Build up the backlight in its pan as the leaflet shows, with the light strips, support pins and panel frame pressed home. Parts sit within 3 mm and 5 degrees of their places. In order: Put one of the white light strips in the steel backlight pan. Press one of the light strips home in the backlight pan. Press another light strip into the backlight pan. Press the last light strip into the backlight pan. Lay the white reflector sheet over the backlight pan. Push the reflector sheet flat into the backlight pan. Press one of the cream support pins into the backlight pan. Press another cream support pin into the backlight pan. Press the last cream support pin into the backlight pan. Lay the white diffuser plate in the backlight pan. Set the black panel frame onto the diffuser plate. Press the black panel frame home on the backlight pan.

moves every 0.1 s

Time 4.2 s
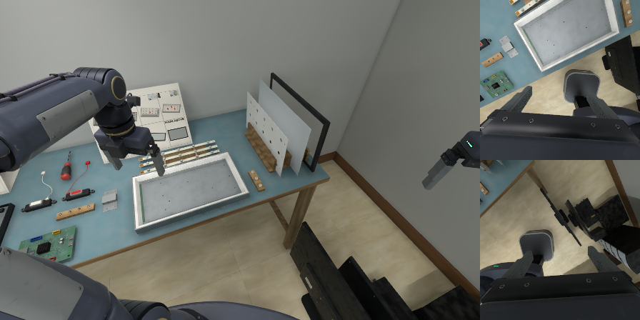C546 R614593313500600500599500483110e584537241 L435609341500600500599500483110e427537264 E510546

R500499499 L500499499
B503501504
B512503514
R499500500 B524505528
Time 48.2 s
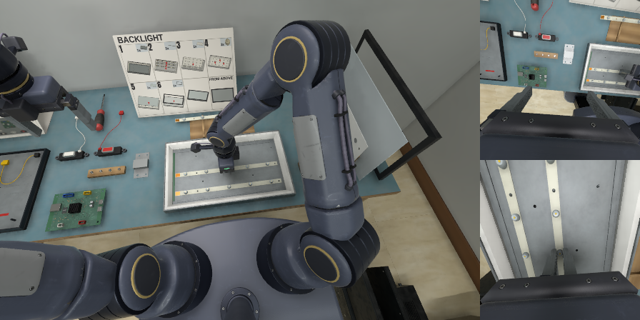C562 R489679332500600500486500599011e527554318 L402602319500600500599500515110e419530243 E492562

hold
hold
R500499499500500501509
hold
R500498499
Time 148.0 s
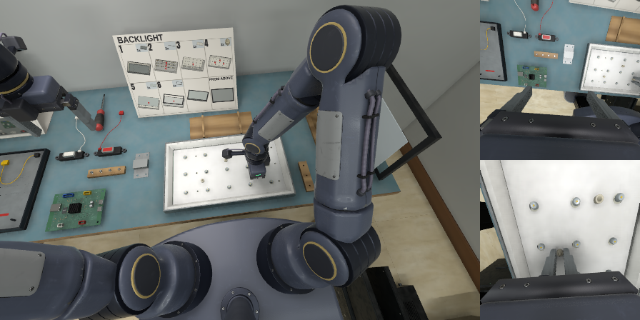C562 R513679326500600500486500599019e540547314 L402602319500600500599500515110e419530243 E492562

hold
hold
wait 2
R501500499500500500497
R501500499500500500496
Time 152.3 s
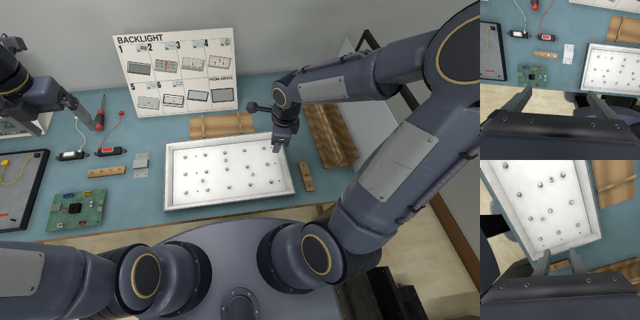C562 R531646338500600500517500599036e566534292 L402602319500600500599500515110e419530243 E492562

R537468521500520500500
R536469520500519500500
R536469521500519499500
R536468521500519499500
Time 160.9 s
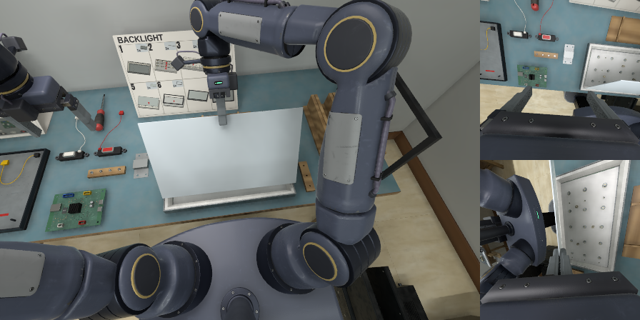C562 R490617334507587450489550586001e541545311 L402602319500600500599500515110e419530243 E492562

R498514494496499500500
R499515493
R501513493
R502508495
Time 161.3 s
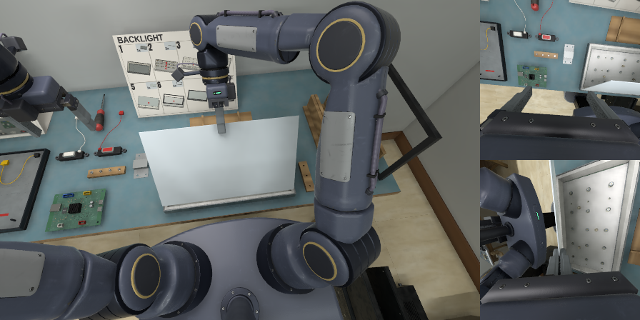C562 R489623332507585448488553584001e540547313 L402602319500600500599500515110e419530243 E492562

hold
hold
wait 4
R502499499499500500500
hold
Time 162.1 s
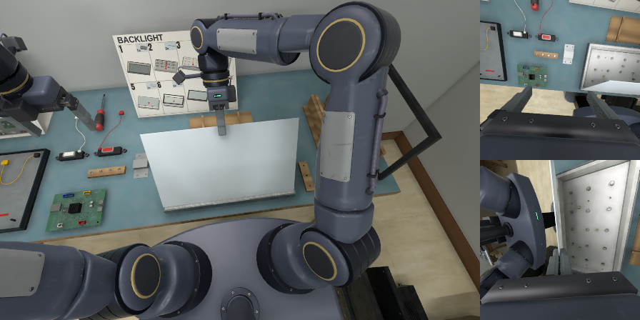C562 R489624332507585448488553584001e540547314 L402602319500600500599500515110e419530243 E492562

hold
hold
R501499497
R502501496
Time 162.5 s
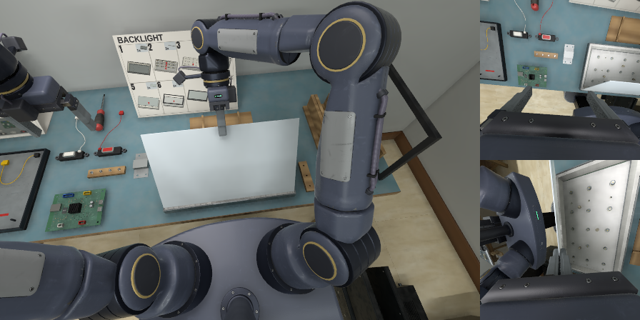C562 R489624331507585447488553584001e540547314 L402602319500600500599500515110e419530243 E492562

R502502496
R502503497
R501502497
R501501497
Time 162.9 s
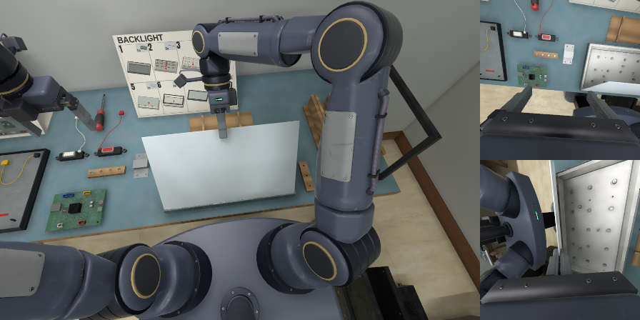C562 R490626330507585447488553584001e541546313 L402602319500600500599500515110e419530243 E492562

hold
hold
R501499499499500499500
hold
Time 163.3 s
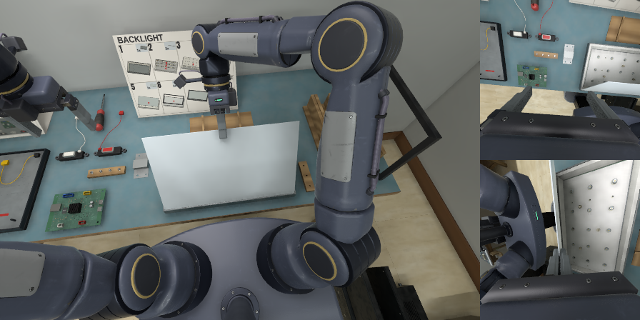C562 R490626330508585447489553584001e540546313 L402602319500600500599500515110e419530243 E492562

hold
R501499498500500500523
hold
hold
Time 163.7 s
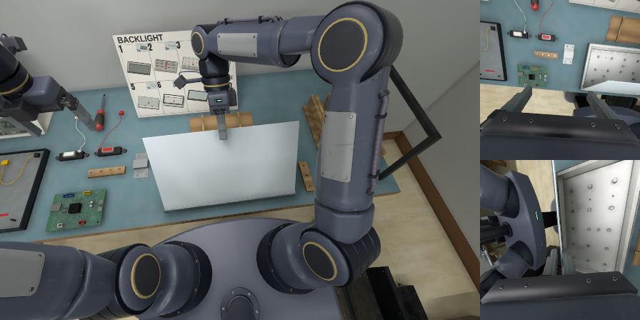C562 R490626330508585448489553584010e540546313 L402602319500600500599500515110e419530243 E492562

hold
hold
hold
R501500500
R501504505
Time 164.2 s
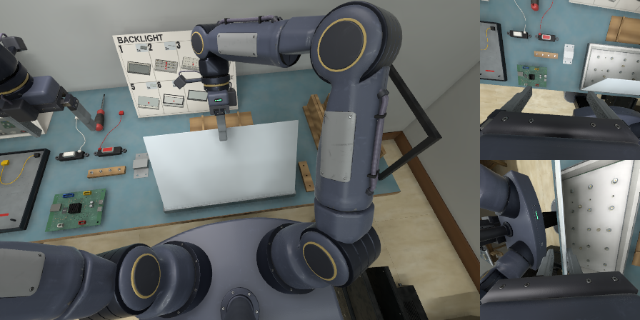C562 R490626330508585447489553584025e540546313 L402602319500600500599500515110e419530243 E492562

R500508511500500501500
R499512516
R498515519
R498516519
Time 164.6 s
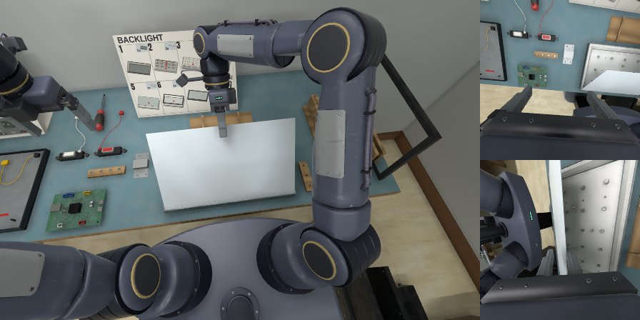C562 R489630336507585447488553584025e538551318 L402602319500600500599500515110e419530243 E492562

R498516518
R499517517
R499519517
R499520517
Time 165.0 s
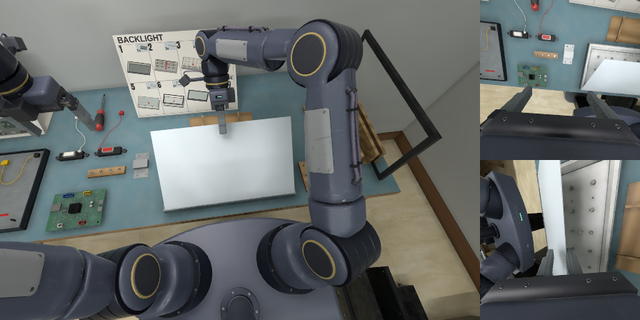C562 R488638344507585447488553584025e535558323 L402602318500600500599500515110e419530243 E492562

R498520516
R499521515
R499522514
R499522512
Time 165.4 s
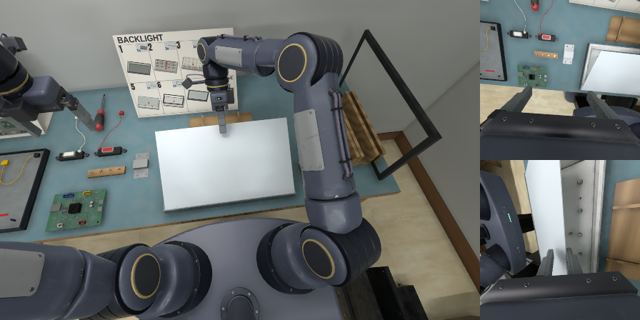C562 R487647351507585447488553584025e531566328 L402602318500600500599500515110e419530243 E492562

R499522510
R499523509
R499523509
R500521508
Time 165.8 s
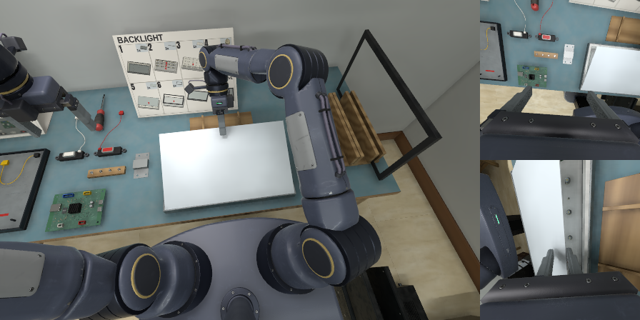C562 R486656355507585447488553584025e528574331 L402602318500600500599500515110e419530243 E492562

R500520506
R500517504
R500515503
R501512503
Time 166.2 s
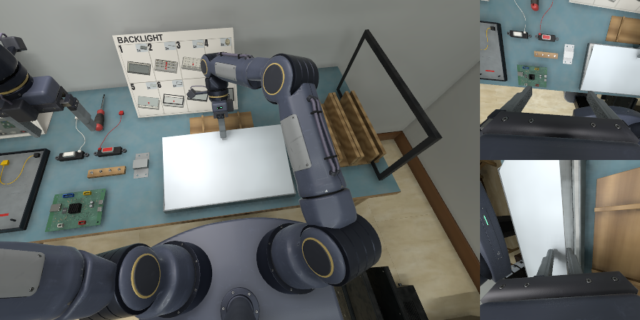C562 R486663357507585447488553584025e527580334 L402602318500600500599500515110e419530243 E492562

R501509502
R501505501
hold
hold
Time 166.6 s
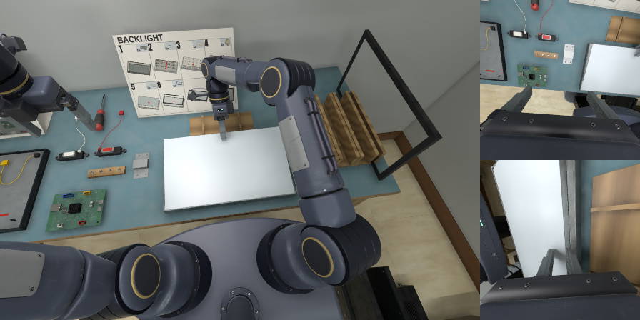C562 R486667358507585447488553584025e526582334 L402602318500600500599500515110e419530243 E492562

hold
R501502499
R500506500
R500507501
R500505501
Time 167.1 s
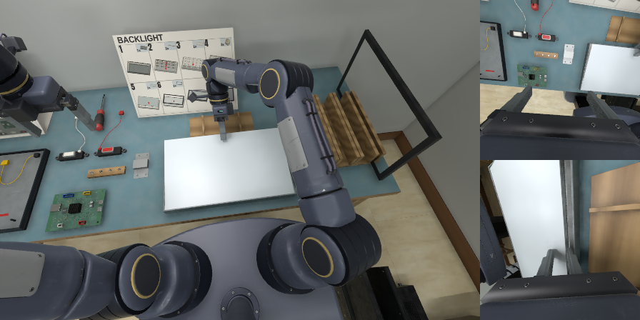C562 R486669359507585447488553584025e525584335 L402602318500600500599500515110e419530243 E492562

R501503501
R501502501
R501501501
R500500501
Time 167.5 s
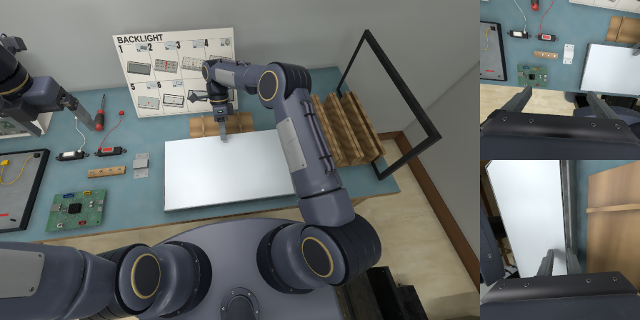C562 R486670359507585447488553584025e525585335 L402602318500600500599500515110e419530243 E492562

R501498502
R501497502
R501495503
R500493502
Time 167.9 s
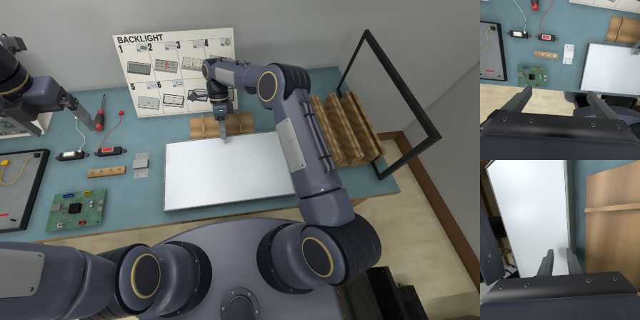C562 R486669361507585447488553584024e525586335 L402602318500600500599500515110e419530243 E492562

hold
R500497500
hold
hold
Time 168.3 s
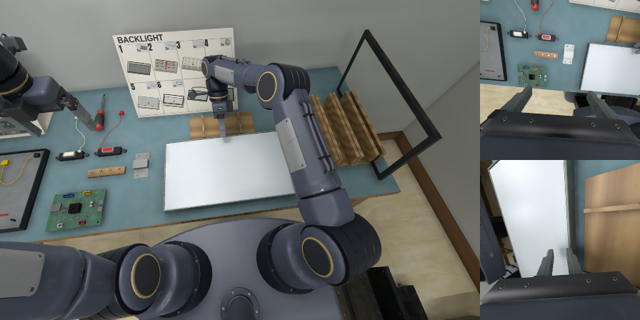C562 R485668361507585447488553584024e525586335 L402602318500600500599500515110e419530243 E492562

R509491502504500500516
R518483504508501501500
R530482503513503501500e526454488
R536488500515505501500
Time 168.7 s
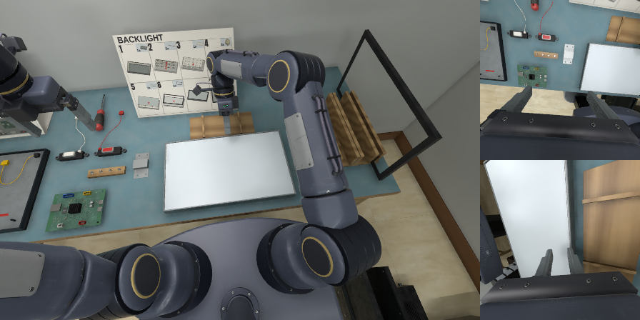C562 R492664362506590456489544589036e531575332 L402602318500600500599500515110e419530243 E492562

R540489499516507501500
R540489499516507501500
R540489500516507500500
R541489500516507500500
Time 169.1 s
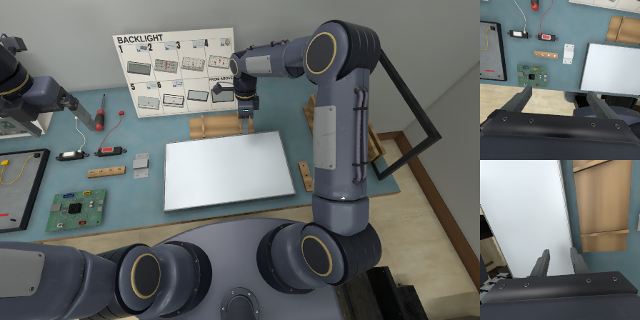C562 R508660363501597477498523597040e544557324 L402602318500600500599500515110e419530243 E492562

R541489500515508500500
R538490499514507500500
R525493499510504500500
hold
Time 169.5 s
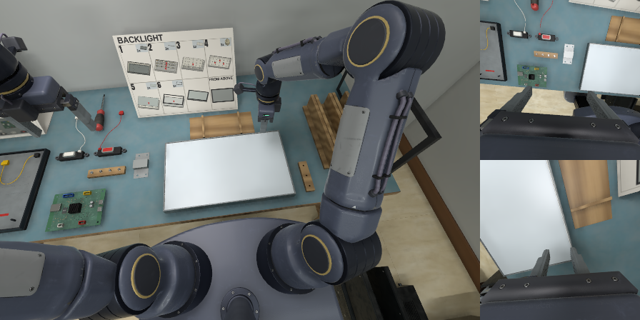C562 R522656363500600496507504600040e553546314 L402602319500600500599500515110e419530243 E492562

hold
hold
hold
hold
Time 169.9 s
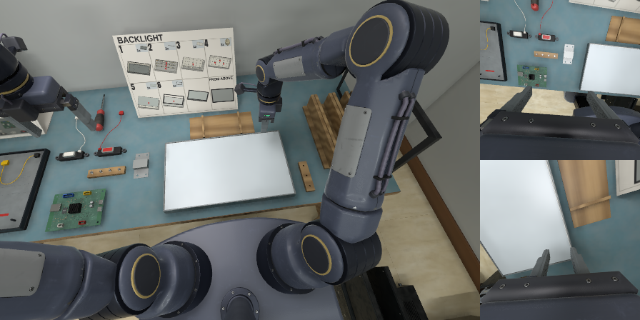C562 R522656363500600497507503600040e553546313 L402602319500600500599500515110e419530243 E492562

R510494502505506499500
R520489504510512497500
R526485504512515495500
R525486503512514495500
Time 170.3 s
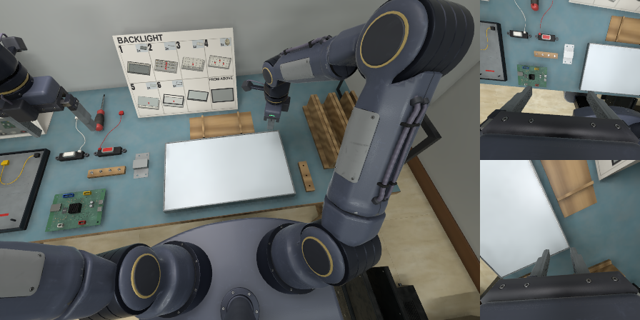C562 R528652364504600507520492598040e553542308 L402602319500600500599500515110e419530243 E492562

R526486504512514495500
R526486503512514495500
R526485503512514494500
R525486503512514494500
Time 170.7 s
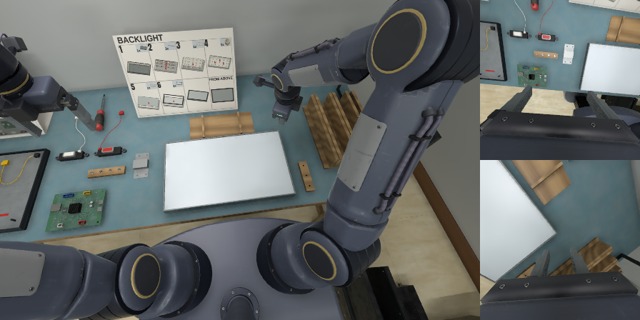C562 R539647366514596522538474589040e552536300 L402602319500600500599500515110e419530243 E492562

R525485504513515495500
R526485503513514495500
R526485503512514495500
R527485503512514494500
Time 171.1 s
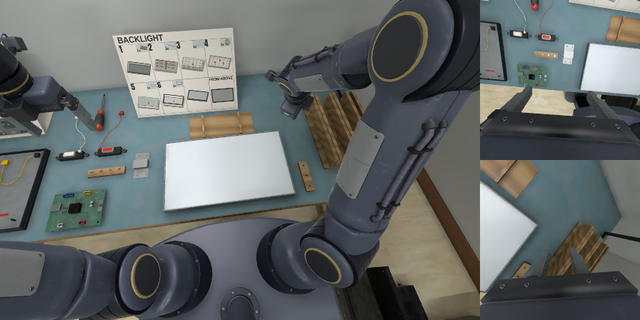C562 R551640368528589536553454571040e549533294 L402602319500600500599500515110e419530243 E492562

R526486503511513492500
R525487502509512489500e474500496
R525488502508511487500
R524487503508511487500
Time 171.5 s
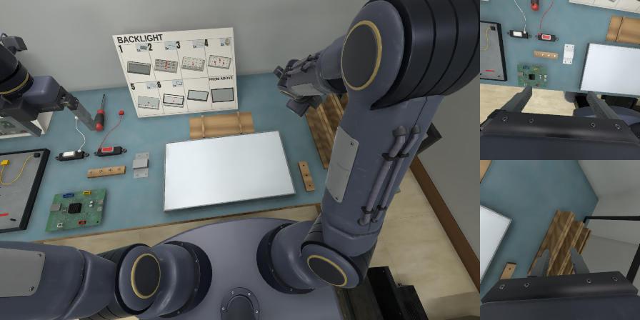C562 R561635369547578541556438555040e540532291 L402602319500600500599500515110e419530243 E492562

R525487503509511487500
R524487503509511487500
R524487502508510487500
R524486502508510488500
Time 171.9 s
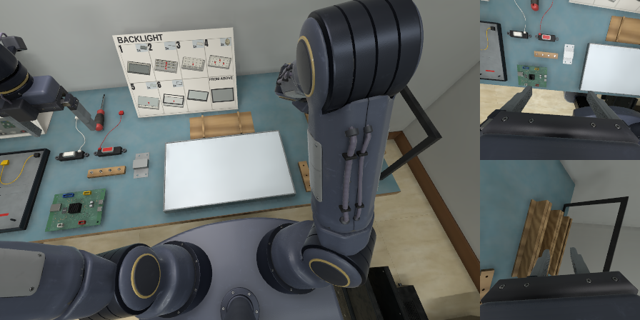C562 R569630371564565541551424541040e529535293 L402602319500600500599500515110e419530243 E492562

R525486501508511488500
R524486501508511487500
R524486501509511487500
R523485501509511487500
